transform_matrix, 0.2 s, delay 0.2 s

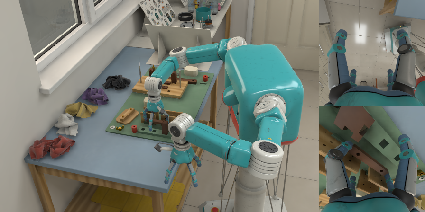R 471 -152 54, 0 1 -100, 91 -41 0, 100, tips 0 -59 123, 76 0 122, 0 55 123, -75 0 122. L 384 397 219, 0 0 -100, 51 -86 0, 126, tips 0 73 123, 73 0 123, 0 -73 123, -73 0 123. Base. Camera 460 1419 1224, -1 -82 -57, -100 5 -6
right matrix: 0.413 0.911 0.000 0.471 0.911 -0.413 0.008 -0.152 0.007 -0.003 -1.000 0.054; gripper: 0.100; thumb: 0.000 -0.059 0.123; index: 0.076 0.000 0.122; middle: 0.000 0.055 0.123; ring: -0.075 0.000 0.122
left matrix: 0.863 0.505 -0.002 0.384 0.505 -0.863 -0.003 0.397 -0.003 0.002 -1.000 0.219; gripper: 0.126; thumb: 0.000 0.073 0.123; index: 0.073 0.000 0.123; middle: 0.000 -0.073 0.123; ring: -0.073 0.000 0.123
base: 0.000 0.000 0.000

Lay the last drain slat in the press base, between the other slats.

right matrix: 0.413 0.911 0.000 0.471 0.911 -0.413 0.007 -0.152 0.007 -0.003 -1.000 0.065; gripper: 0.086; thumb: 0.000 -0.042 0.124; index: 0.075 0.000 0.122; middle: 0.000 0.032 0.122
left matrix: 0.863 0.505 -0.001 0.384 0.505 -0.863 -0.003 0.397 -0.003 0.002 -1.000 0.219
base: 0.000 0.000 -0.001
